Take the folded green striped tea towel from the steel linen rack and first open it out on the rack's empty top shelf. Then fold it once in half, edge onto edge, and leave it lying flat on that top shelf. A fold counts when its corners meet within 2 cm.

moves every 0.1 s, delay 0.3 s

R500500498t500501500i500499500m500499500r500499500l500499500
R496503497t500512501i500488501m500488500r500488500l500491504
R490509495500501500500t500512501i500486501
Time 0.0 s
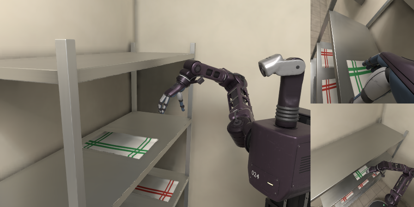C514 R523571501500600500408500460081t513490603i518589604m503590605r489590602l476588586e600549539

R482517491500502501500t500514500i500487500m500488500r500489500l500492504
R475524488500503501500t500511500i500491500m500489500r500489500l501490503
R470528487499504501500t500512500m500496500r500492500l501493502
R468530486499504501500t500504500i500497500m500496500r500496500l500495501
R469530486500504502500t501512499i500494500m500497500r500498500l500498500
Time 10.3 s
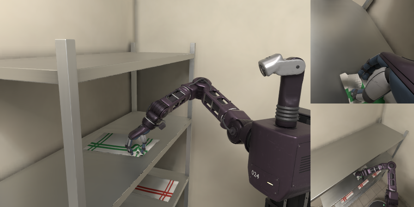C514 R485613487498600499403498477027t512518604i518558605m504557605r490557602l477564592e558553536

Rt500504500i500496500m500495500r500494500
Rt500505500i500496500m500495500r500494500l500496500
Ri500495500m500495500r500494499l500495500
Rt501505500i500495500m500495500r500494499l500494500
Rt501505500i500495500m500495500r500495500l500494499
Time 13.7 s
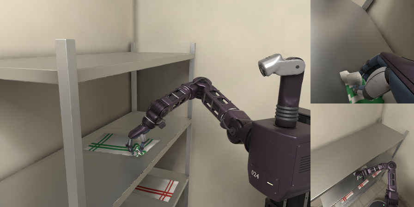C514 R485612487498600499403498477022t513523604i518557605m503556605r489556603l476557592e559553536

hold
R501494498
R501489498
R501492498
R501497499
hold
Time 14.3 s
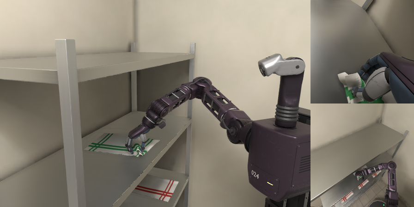C514 R485611487498600499403498477024t513521604i518558605m503557605r490558602l477560592e559553536

hold
Rt500504500i500497500m500495500r500495500l500495500
hold
Rt500504500i500497500m500495500r500495500l500495500
Rt500504500i500497500m500495500r500495500l500494500
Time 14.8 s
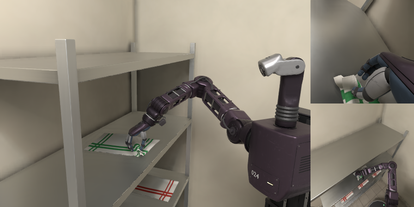C514 R485609487498600499403498477024t513521604i518558605m503557605r490558602l477560592e560552536

Rt500504500i500497500m500495500r500495500l500495500
Rt500504500i500496500m500495500r500495500l500494500
Rt500504500i500496500m500495500r500495500l500494500
Rt500504500i500496500m500495500r500495500l500494500
Rt500504500i500496500m500495500r500495500l501494500
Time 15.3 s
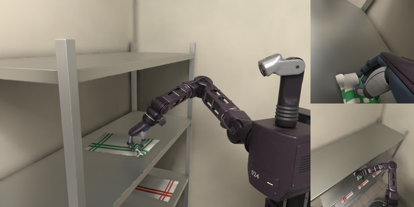C514 R485609487498600499403498477010t513528604i518553605m503549605r490549602l476550592e560552536

Rt500504500i500496500m500494500r500495500l501494500
Rt500505500i500496500m500494499r500495500
Rt500505500i500496500m500496499r500496500
Rt500506500i500495500
Rt500508499i500495499
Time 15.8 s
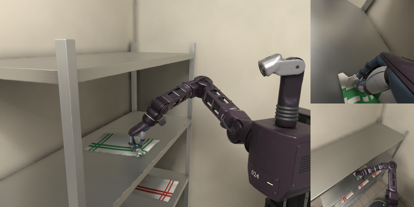C514 R485609487498600499403498477000t513533605i518546605m503541606r490542602l477541592e560552536

Ri500493498
Rt500513496i499493497m501495498
Rt502529488i498484494m501491496
Rt505542476i497476488m502487492
Rt506546471i498473486m502486491
hold
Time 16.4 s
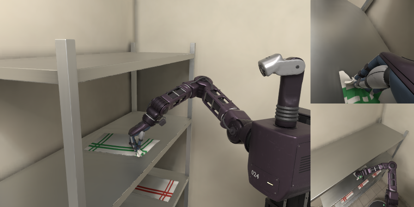C514 R485609487498600499403498477000t513534606i518545606m503541606r490538602l477540592e560552536

hold
R500493498t506544471
R500485498
R501482499
R501483499
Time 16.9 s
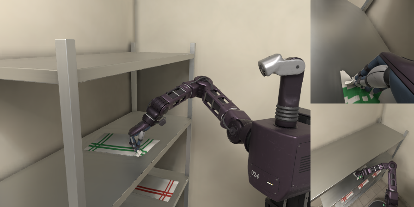C514 R485609487498600499403498477000t513536605i518545606m503540606r490538602l477540592e560552536

R500489499
hold
hold
hold
R502499498
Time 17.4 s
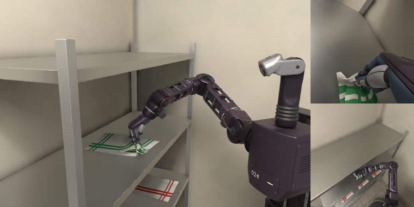C514 R485602487498600499403498477000t513537605i518545606m503540606r490538602l477540592e561549535

R505492494500500502500
R509483490500500505500
R514474486499500508500
R517468483498500509500
R518465481498500510500
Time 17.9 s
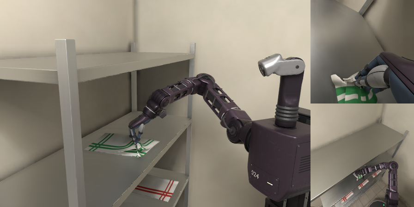C514 R486600486497600499403497477000t513537605i518545606m503540606r490538602l477540592e562548535

R518464480498500510500e520485496
R519465480497500509500
R520467480496500509500
R521468481495499508500
R522468480494498507500
